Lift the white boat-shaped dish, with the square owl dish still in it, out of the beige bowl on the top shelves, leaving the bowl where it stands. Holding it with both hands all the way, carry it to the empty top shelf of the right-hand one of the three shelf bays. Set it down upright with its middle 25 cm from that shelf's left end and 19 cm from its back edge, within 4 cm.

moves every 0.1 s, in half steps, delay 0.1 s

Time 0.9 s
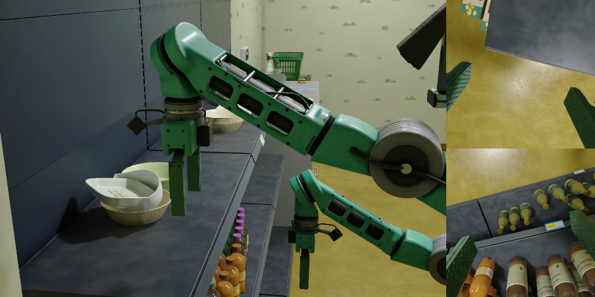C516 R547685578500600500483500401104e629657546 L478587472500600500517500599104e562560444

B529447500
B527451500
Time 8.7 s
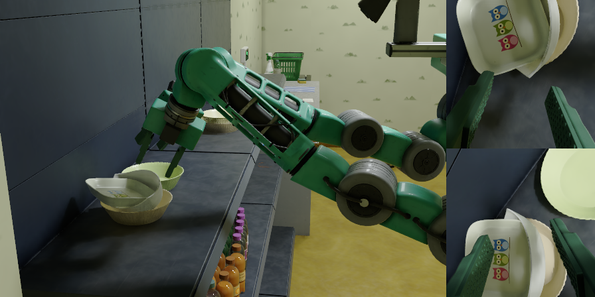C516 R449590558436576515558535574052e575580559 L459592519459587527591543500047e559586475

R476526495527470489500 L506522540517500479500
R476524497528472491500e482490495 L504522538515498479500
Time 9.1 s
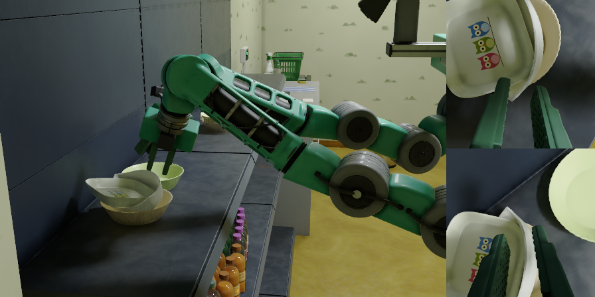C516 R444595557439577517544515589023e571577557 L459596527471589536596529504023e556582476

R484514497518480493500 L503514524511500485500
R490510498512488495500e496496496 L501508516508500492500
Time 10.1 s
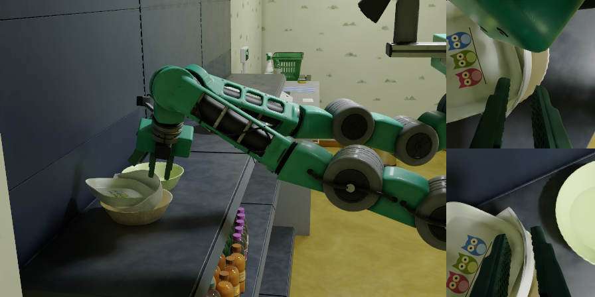C516 R440602557440578519534502594023e569576557 L460602532480589542598519506023e555582476

R488538505 L496538508
R490534504 L496534508
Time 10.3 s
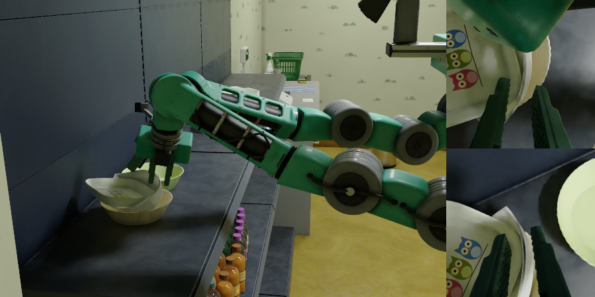C516 R439606558441578519534502594023e568576557 L459606533480589542598519506023e555584476

R492526502e494520500 L498528506e502510502
R494518502e496518500 L498522504
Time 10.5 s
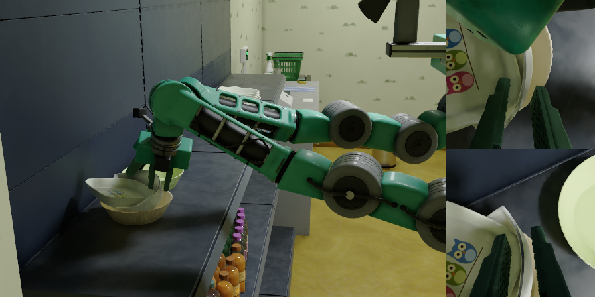C516 R438609558441578519534502594023e568577557 L459609533480589542598519506023e555585477

R496510502e496514500 Le502502500
L500504502
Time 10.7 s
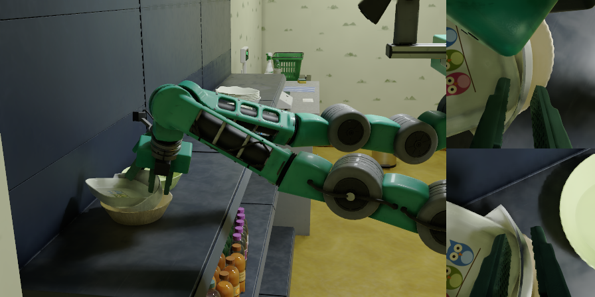C516 R438610558441578519534502594023e567579557 L459611534480589542598519506023e555585477

hold
R500500500500500500477 L500500500500500500477
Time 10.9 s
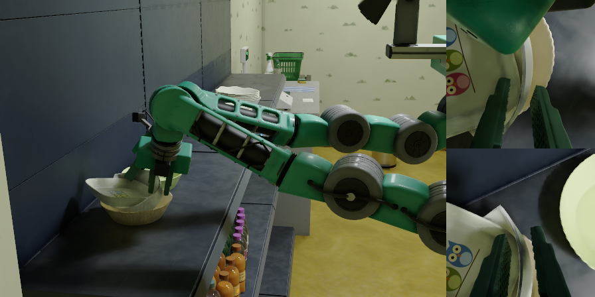C516 R438610558441578519534502594023e567579557 L459611534480589542598519506023e555585477

hold
hold
hold
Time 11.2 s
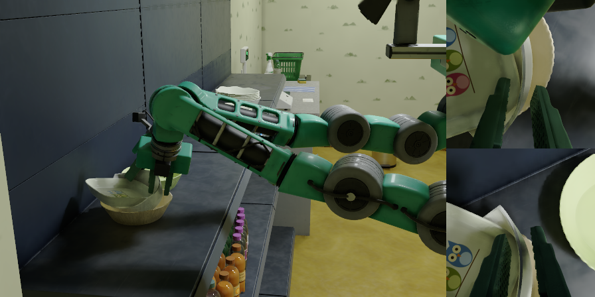C516 R438610558441578519534502594022e567579557 L459610534480589542598519506023e555585477

hold
hold
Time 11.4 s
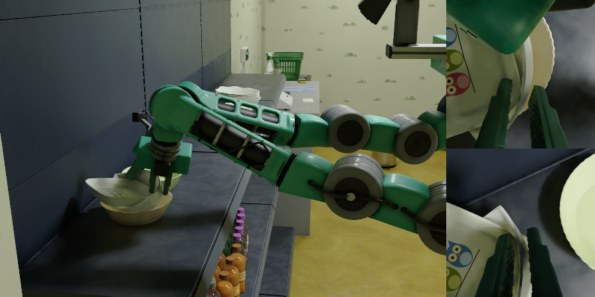C516 R438610558441578519534502594008e567579557 L459611534480589542598519506012e555585477

hold
hold
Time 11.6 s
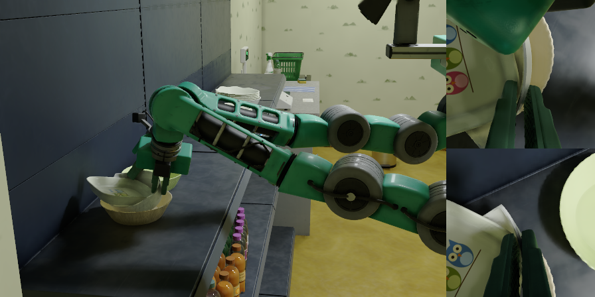C516 R438610558441578519533502594006e567579557 L459611534481589542598519505010e555585477

R500498500
hold
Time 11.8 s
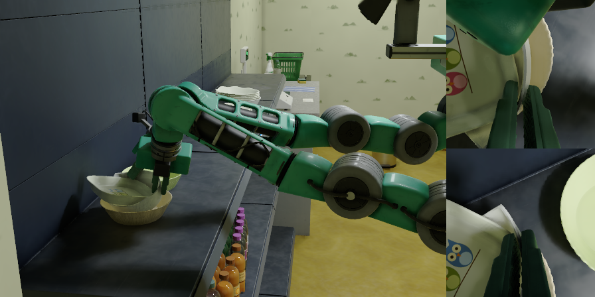C516 R438610558440578519533502595005e568579557 L459611534481589542598519505009e555584477

hold
hold
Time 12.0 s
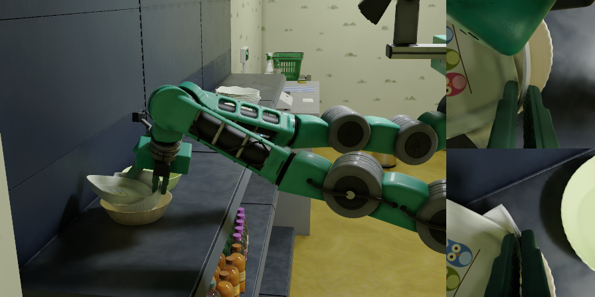C516 R438610558440578519532502595005e568579557 L459611534481589542598518505009e555584477

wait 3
R502490500498502500500 L498488500
R502480500498502502500 L498480500498496504500
R502468500496500504500 L500466502498494506500
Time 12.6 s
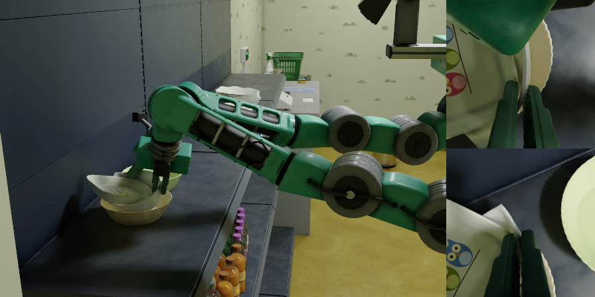C516 R438609558440578518532502595005e568580558 L459610534481589542598518505009e555583477

R502462500496500504500 L502460504496492508500
R506454502494498506500 L508452506496492510500
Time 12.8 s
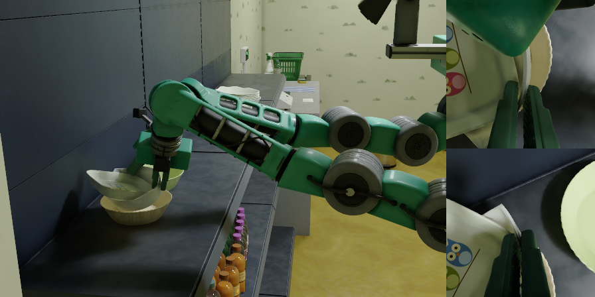C516 R438605558438577517531504595005e568580558 L459607534479589540598520506009e556583477

R510450506492496508500 L514450509495490512500
R516456507492494510500 L521456515493488514500
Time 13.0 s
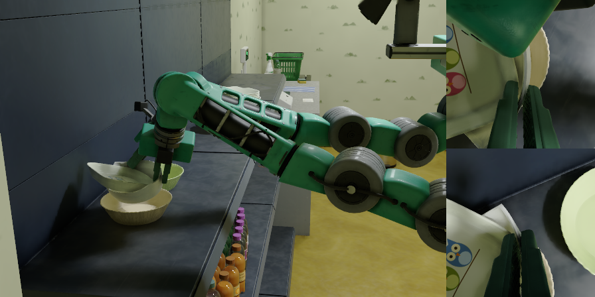C516 R438601558436575514529506595005e569582559 L460602534476589538597523507009e557583479

R517462511493494512500 L521464517493488514500
R514472509492496510500 L517474515495490512500
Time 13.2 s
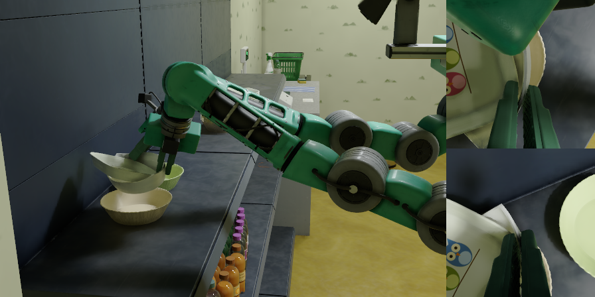C516 R440596559432573511525510596005e571586561 L463598536471589535596528510009e559584480

R510480506494498506500 L513478511496492510500
R506490502
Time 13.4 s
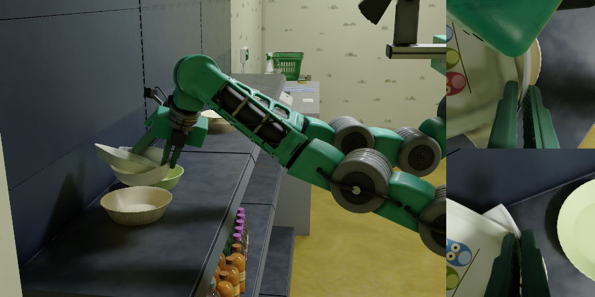C516 R441594560429570507523513596005e572588562 L464596537467589532594531512009e561585482

R502496500498502500500
hold
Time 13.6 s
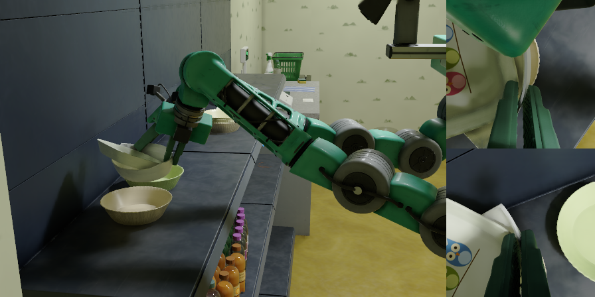C516 R442593560429570506522514597005e572589562 L465595537466589531594532512009e561585482

hold
hold
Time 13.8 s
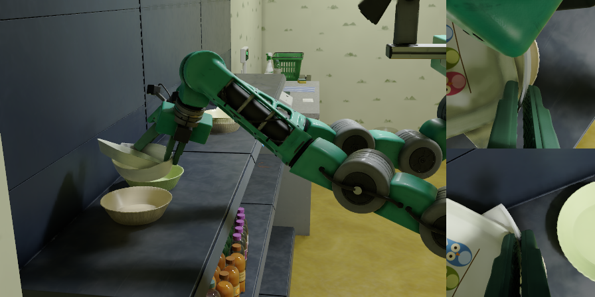C516 R442593560429570506522514597005e572589562 L465595537466589531594532512008e561585482

B500499500
B500496499
B500492498
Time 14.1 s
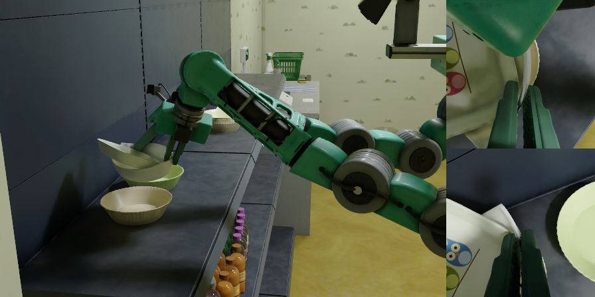C516 R442593560429570506522514597005e572589563 L465595538466589531594532512008e561585483

B500489497
B500486496
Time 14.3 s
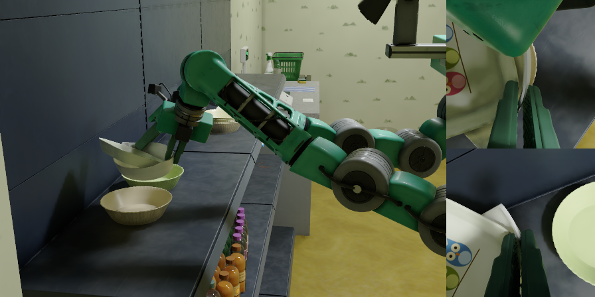C516 R442593564429570507523514596005e573589565 L466595541466589531594532512008e561585485

B500483496
B500480495
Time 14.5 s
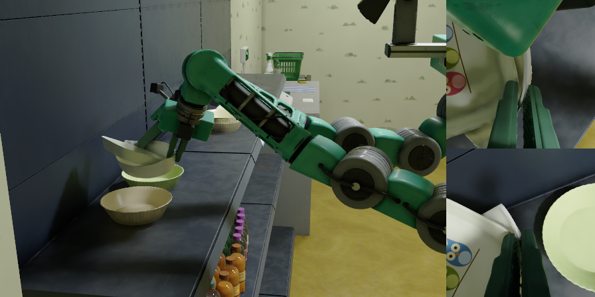C516 R443593568429570507523514596005e574589569 L466595546466589531594532511008e562585489

B500477494
B500474494
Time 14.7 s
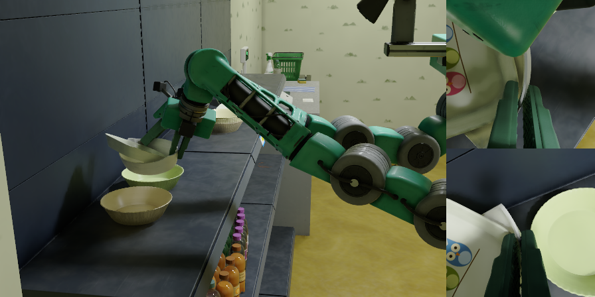C516 R445593575429570508524514596005e575589574 L467595552466589532594532510008e562585495

B501471493
B501468492
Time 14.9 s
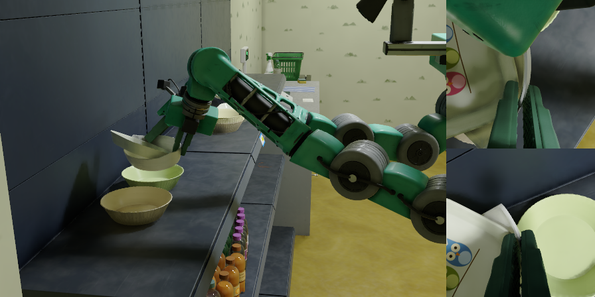C516 R446593583429570508525514596005e577589581 L469595560467589532594532509008e563585501

B501465491
B501462491
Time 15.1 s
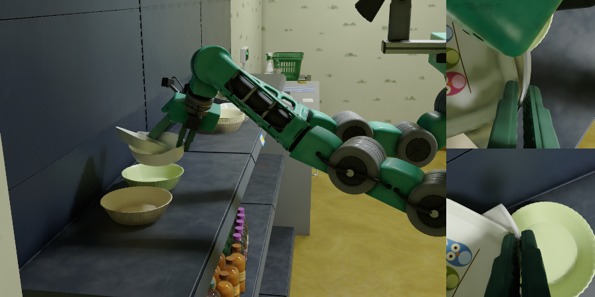C516 R448593593429570509526514596005e579589589 L471595570467589533594532508008e564585510

B502459491
B503457490
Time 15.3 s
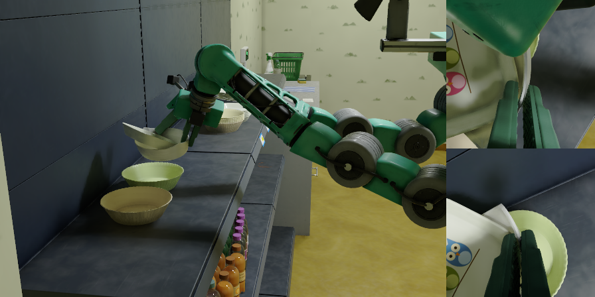C516 R451593604429570510527514595005e581589599 L473595580468589533594532507008e565585520

B503454489
B503451488
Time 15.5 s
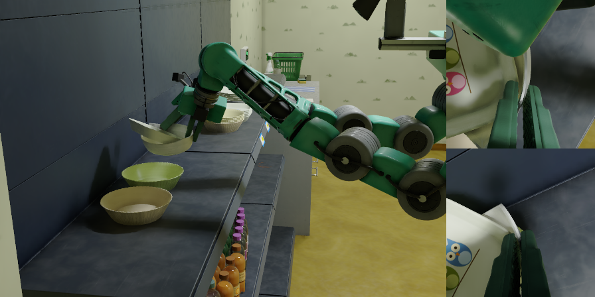C516 R453593617429570511529514595005e584589610 L475595593468589533595532505008e566585531

B503449488
B504446487
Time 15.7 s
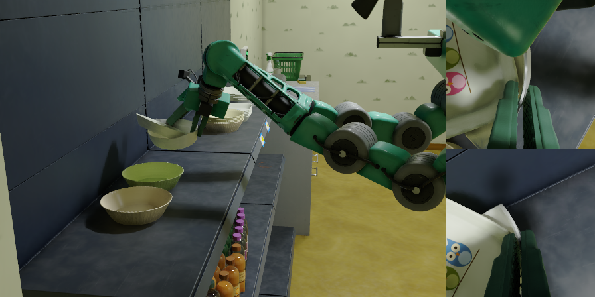C516 R457593632430570513531514594005e587589622 L478595607469589534595532503008e568585543

B505444487
B506443487
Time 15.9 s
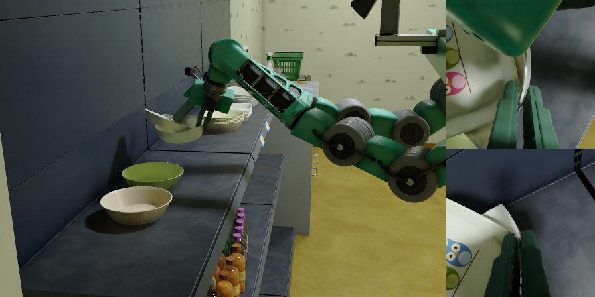C516 R460593647430570514533514593005e590589635 L481595622469589535595532501008e570585557

B507441486
B508438485
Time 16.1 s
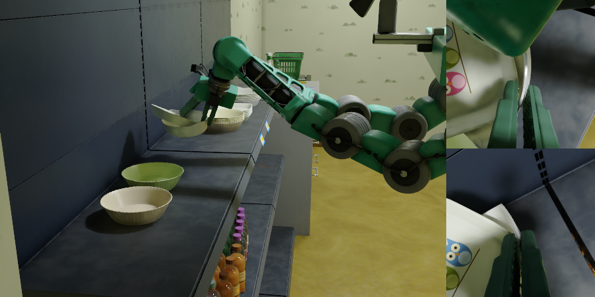C516 R464593664430570516535514593005e593589648 L484595638470589535595532500008e572585571

B509436485
B510435485
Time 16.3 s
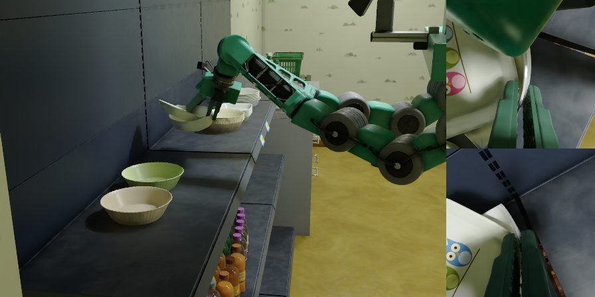C516 R468593682430570517537514592005e597589664 L487595656471589536595532497008e574585586

B510434485
B511432485
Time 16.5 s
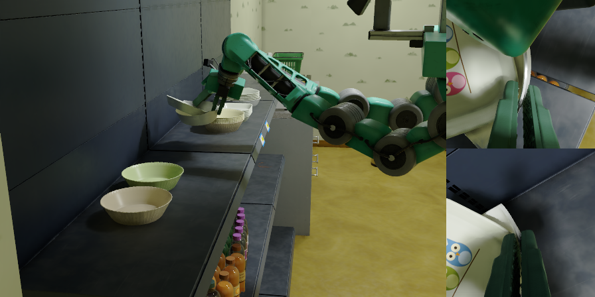C516 R472593700431570519539514591005e601589679 L491595674472589537595532495008e576585602

B512431484
B514430484
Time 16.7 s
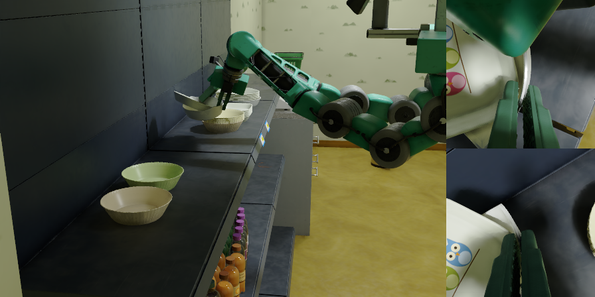C516 R477593719431570520541514590005e605589695 L495595693473589537594532493008e578585619

B515430484
B516430484
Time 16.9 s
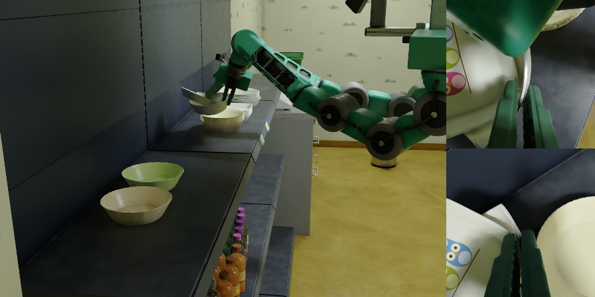C516 R481593739432570522543514589005e609589712 L499595712474589538594532491008e580585636

B516428483
B517428483
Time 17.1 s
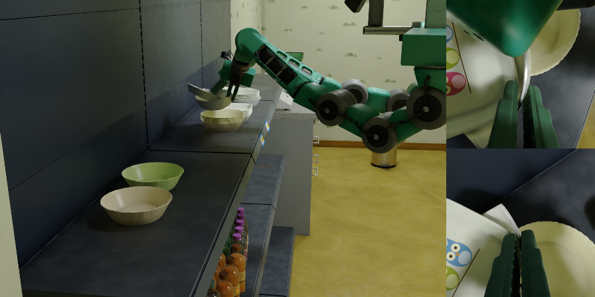C516 R487593760432570524545514588005e614589729 L503595732475589539594532488008e583585654

B518429484
B520429484
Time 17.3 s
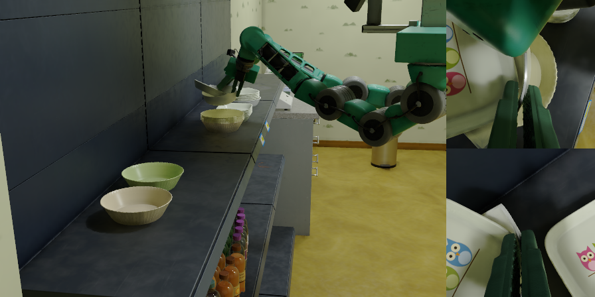C516 R492593780433570525548514587005e618589746 L508595752476589539594532486008e585585672

B521429484
B521428484
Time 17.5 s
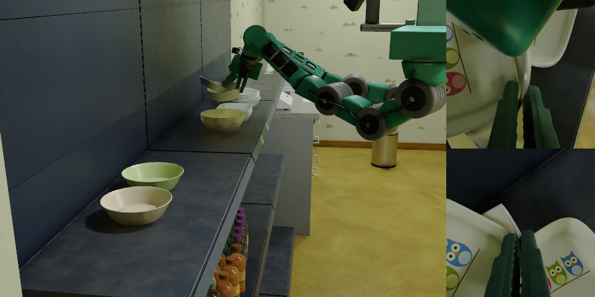C516 R497593800434570527550514586005e622589763 L512595771477589540593532484008e588585690

B521430484
B522431484
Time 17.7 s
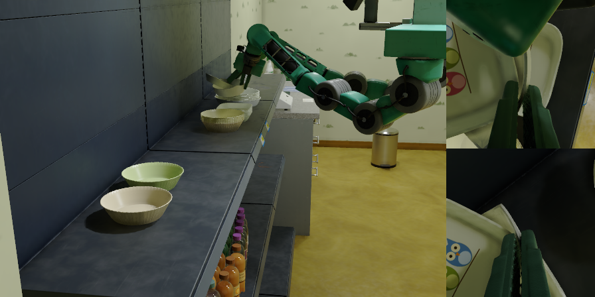C516 R503593820434570529552514584005e627589780 L517595791478589540593532481008e591585708

L498498500 B523432484
B524434485
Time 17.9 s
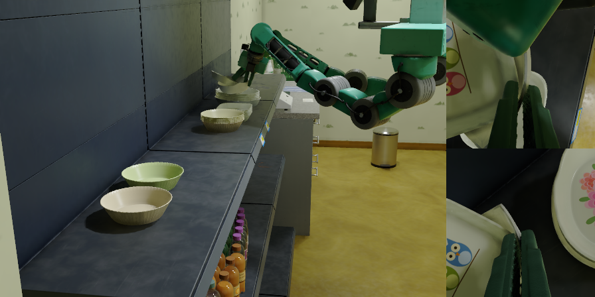C516 R508593839435570530554514583005e631589796 L522595810479589541592532479008e593585725

B524435485
B524436485
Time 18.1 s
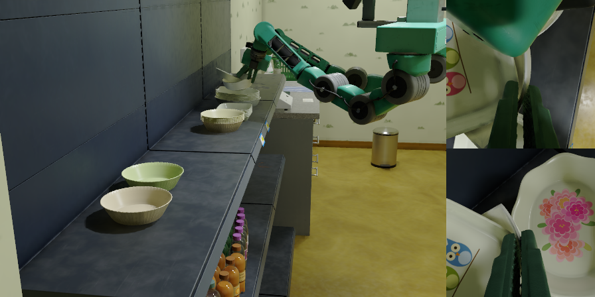C516 R513593858436570532556514582005e635589812 L526595828479589541592532477008e596585742

B524438486
B525439486
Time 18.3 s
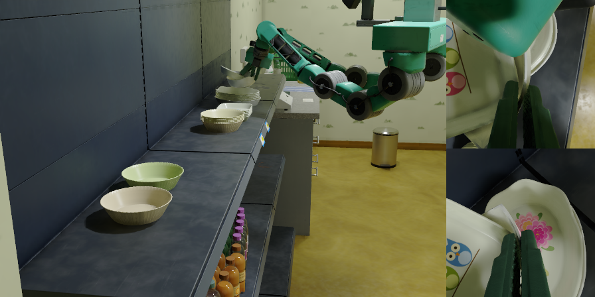C516 R518593876436570533557514581005e639589827 L531595846480589542591532475008e598585758

B524442486
B524444487
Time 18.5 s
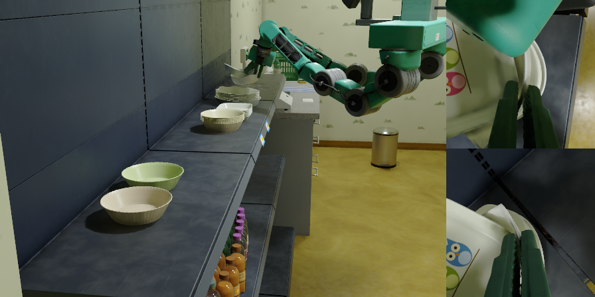C516 R523593893437570534559514580005e643589842 L535595863481589542591532473008e601585773

B524447488
B523449488
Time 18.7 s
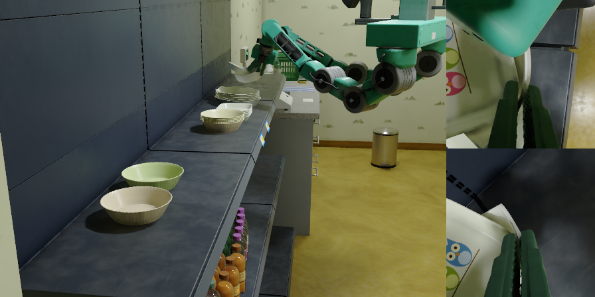C516 R528593908438570536560514578005e647589855 L539595878482589543590532471008e603585788

B522452488
B522453489
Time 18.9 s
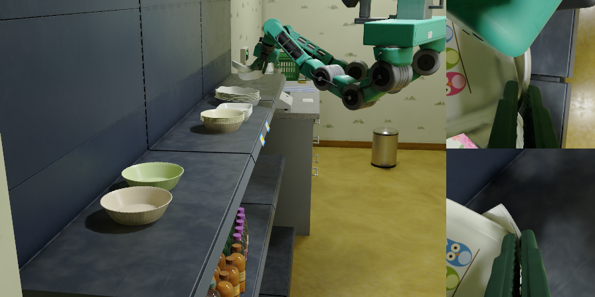C516 R532593923438570537562514577005e650589867 L543595892483589543590532470008e605585800

B521456490
R500500498 B521459490
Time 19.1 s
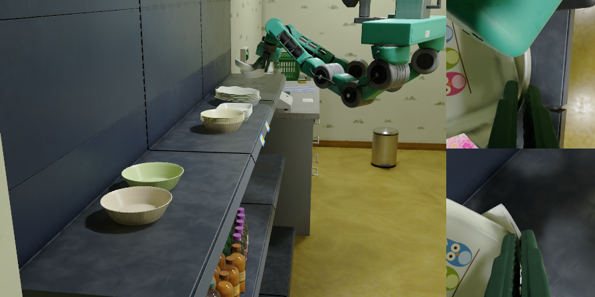C516 R536593936439570538563514576005e653589879 L546595905483589543589532468008e607585812

B520462491
B518465492
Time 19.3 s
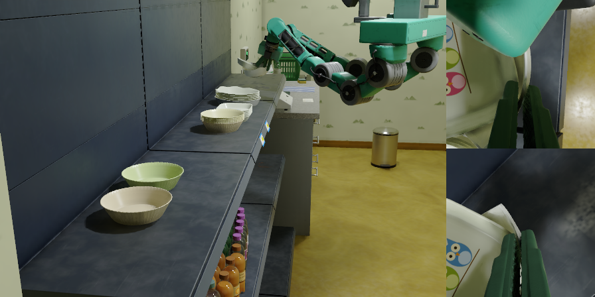C516 R539593947440570539564514575005e656589888 L549595917484589543589532467008e609585823

B517468492
B514473493
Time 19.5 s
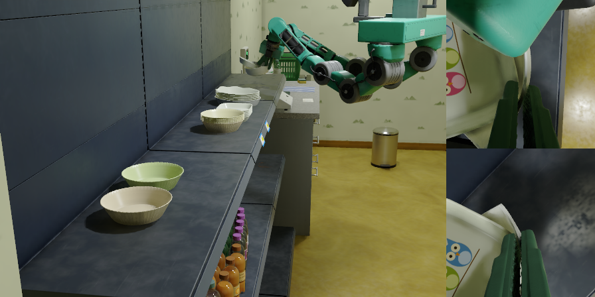C516 R542593957440570539565514575005e658589897 L552595926485589544588532466008e610585832

B507487494
B501497494
